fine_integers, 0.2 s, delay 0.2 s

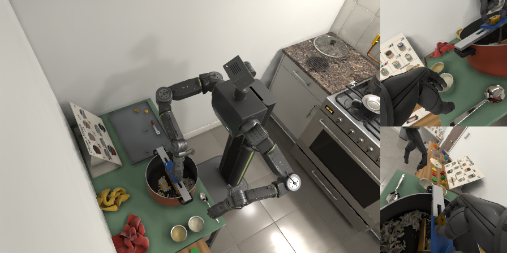R 459 125 176, 0 0 -100, 52 86 0, 13, tips 13 22 104, 13 57 105, 5 37 53, -8 35 47, -18 35 43. L 371 357 123, 0 -24 -97, -100 0 0, 35, tips 13 -15 105, 18 -63 105, 3 -63 105, -10 -64 102, -24 -66 92. Base. Camera 820 720 1620, -33 -49 -81, -88 48 6
45946,12512,17619,-8420,-30208,-57,1251,1261,2205,10420,1288,5709,10493,506,3723,5310,-807,3513,4692,-1818,3512,4254,37082,35689,12284,20873,-20938,2515,3520,1256,-1518,10469,1754,-6286,10525,332,-6309,10512,-1035,-6389,10185,-2361,-6556,9153,0,0,0

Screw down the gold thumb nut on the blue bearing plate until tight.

45962,12497,17637,-8420,-30208,-52,1922,1067,1694,10421,1399,6222,10495,505,3723,5510,-803,3403,4997,-1821,3414,4462,37085,35691,12283,20879,-20943,2501,3556,1252,-1506,10397,1801,-6249,10502,326,-6349,10538,-1029,-6344,10221,-2355,-6572,9152,14,-15,0
